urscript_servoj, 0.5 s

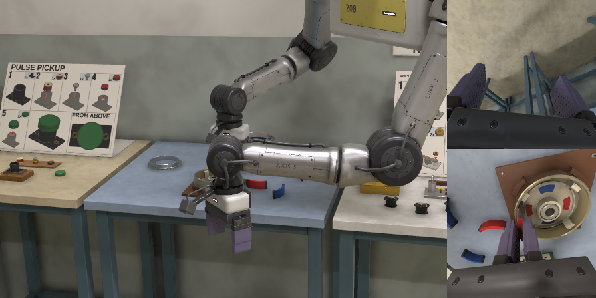R joints -36 39 5 116 34 -78 -32, 205 -419 78, 0 0 -100, 71 -71 0, 10. L joints 17 -7 -32 79 3 -96 33, 448 0 81, 0 0 -100, 0 -100 0, 94. Torso joints 537. Camera 1120 1227 710, -46 -84 -30, -87 49 -3
servoj([-0.6265, 0.6752, 0.0890, 2.0304, 0.6015, -1.3661, -0.5618]) # right
rq_move(228) # right
servoj([0.2918, -0.1172, -0.5532, 1.3740, 0.0561, -1.6827, 0.5680]) # left
rq_move(0) # left
set_torso([0.537])

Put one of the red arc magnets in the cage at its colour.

servoj([-0.6214, 0.6730, 0.0831, 2.0163, 0.5995, -1.3576, -0.5673]) # right
rq_move(254) # right
